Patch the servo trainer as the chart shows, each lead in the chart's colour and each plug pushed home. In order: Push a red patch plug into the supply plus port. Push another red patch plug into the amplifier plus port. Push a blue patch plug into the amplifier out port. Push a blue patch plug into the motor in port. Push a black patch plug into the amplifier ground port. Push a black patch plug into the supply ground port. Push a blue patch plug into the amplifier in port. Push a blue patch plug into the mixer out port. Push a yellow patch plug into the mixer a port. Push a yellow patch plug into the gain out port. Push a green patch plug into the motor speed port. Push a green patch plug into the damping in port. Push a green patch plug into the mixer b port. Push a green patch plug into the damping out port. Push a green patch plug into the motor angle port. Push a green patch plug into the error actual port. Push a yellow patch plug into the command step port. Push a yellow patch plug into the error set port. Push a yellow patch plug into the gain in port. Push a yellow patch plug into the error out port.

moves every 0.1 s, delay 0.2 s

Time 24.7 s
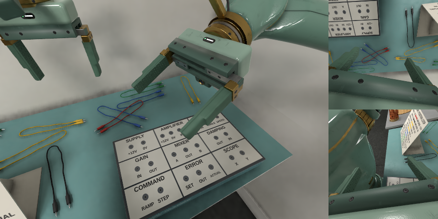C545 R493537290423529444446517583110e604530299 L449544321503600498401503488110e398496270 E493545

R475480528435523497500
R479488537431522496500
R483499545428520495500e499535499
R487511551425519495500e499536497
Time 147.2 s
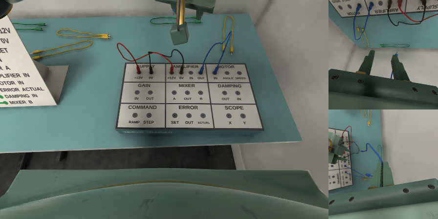C566 R526486353460576551482439577003e592487287 L515556339524580555407502537040e433528311 E500566

hold
hold
hold
hold
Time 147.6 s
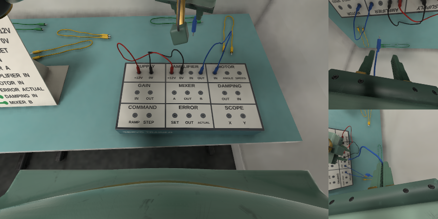C566 R526486353460576551482439577003e592487287 L515556339524580555407502537040e433528311 E500566

hold
hold
hold
hold
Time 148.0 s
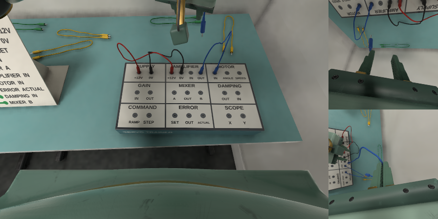C566 R526486353460576551482439577003e592487287 L515556339524580555407502537040e433528311 E500566

hold
hold
hold
hold
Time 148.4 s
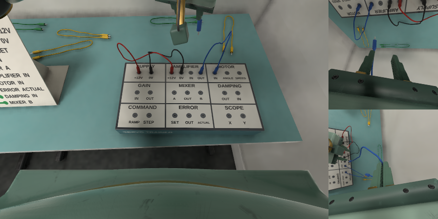C566 R526486353460576551482439577003e592487287 L515556339524580555407502537040e433528311 E500566

hold
hold
hold
hold
